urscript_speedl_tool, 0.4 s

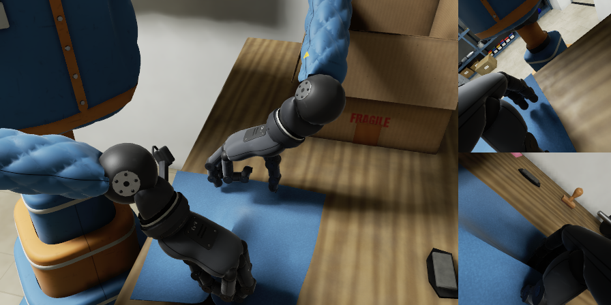R -14 543 380, 0 100 0, 95 0 -30, 25, tips 17 27 123, 25 68 125, 6 68 124, -13 40 67. L 32 535 587, -1 100 0, 97 1 -23, 80, tips 16 2 123, 28 -95 124, 6 -95 124, -13 -40 67. Camera 560, 0 63 78, 100 0 0

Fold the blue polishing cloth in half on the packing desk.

speedl(in_tool([0.000, 0.000, 0.000, 0.00, 0.00, 0.00]), a=5) # right
rq_move(183) # right
set_thumb([0.000, 0.000, 0.000]) # right
set_index([0.000, 0.000, 0.000]) # right
set_middle([0.000, 0.000, 0.000]) # right
set_ring([0.000, 0.000, 0.000]) # right
speedl(in_tool([0.004, 0.003, 0.017, -0.01, 0.00, 0.01]), a=5) # left
rq_move(41) # left
set_thumb([0.000, 0.000, 0.000]) # left
set_index([0.000, 0.000, 0.000]) # left
set_middle([0.000, 0.000, 0.000]) # left
set_ring([0.000, 0.000, 0.000]) # left
